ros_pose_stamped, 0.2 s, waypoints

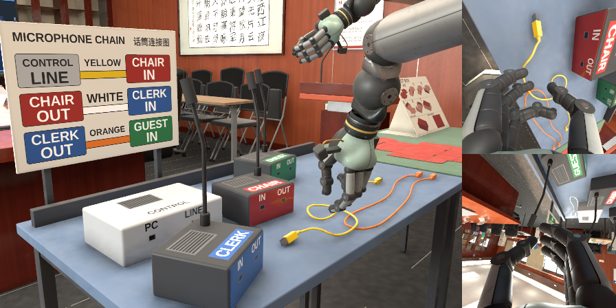R 692 -109 1157, 66 45 -60, -69 68 -25, 4, tips 0 -12 145, 23 10 147, 0 10 147, -23 10 147. L 473 321 871, 30 -21 -93, 76 -54 36, 21, tips 0 23 145, 23 -27 147, 0 -16 147, -23 20 112. Base. Camera 305 1112 1135, 44 -87 -22, -89 -45 0
right_pose: {position: {x: 0.6921, y: -0.1092, z: 1.1567}, orientation: {x: -0.395, y: 0.803, z: 0.061, w: 0.442}}
right_gripper: {position: 0.0043}
right_thumb: {thumb_x: 0.0000, thumb_y: -0.0121, thumb_z: 0.1448}
right_index: {index_x: 0.0230, index_y: 0.0099, index_z: 0.1468}
right_middle: {middle_x: 0.0000, middle_y: 0.0099, middle_z: 0.1468}
right_ring: {ring_x: -0.0230, ring_y: 0.0099, ring_z: 0.1468}
left_pose: {position: {x: 0.4732, y: 0.3210, z: 0.8715}, orientation: {x: 0.873, y: 0.450, z: 0.088, w: 0.163}}
left_gripper: {position: 0.0213}
left_thumb: {thumb_x: 0.0000, thumb_y: 0.0229, thumb_z: 0.1448}
left_index: {index_x: 0.0230, index_y: -0.0266, index_z: 0.1467}
left_middle: {middle_x: 0.0000, middle_y: -0.0161, middle_z: 0.1466}
left_ring: {ring_x: -0.0230, ring_y: 0.0199, ring_z: 0.1116}
base: {forward: 0.0000, left: 0.0000, turn_left: 0.000}

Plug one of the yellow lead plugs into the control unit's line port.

right_pose: {position: {x: 0.6916, y: -0.1089, z: 1.1571}, orientation: {x: -0.395, y: 0.803, z: 0.062, w: 0.442}}
right_thumb: {thumb_x: 0.0000, thumb_y: -0.0121, thumb_z: 0.1449}
right_index: {index_x: 0.0230, index_y: 0.0102, index_z: 0.1469}
right_middle: {middle_x: 0.0000, middle_y: 0.0102, middle_z: 0.1469}
right_ring: {ring_x: -0.0230, ring_y: 0.0102, ring_z: 0.1469}
left_pose: {position: {x: 0.4733, y: 0.3200, z: 0.8734}, orientation: {x: 0.870, y: 0.462, z: 0.080, w: 0.153}}
left_gripper: {position: 0.0215}
left_thumb: {thumb_x: 0.0000, thumb_y: 0.0231, thumb_z: 0.1450}
left_index: {index_x: 0.0230, index_y: -0.0264, index_z: 0.1466}
left_ring: {ring_x: -0.0230, ring_y: 0.0198, ring_z: 0.1122}
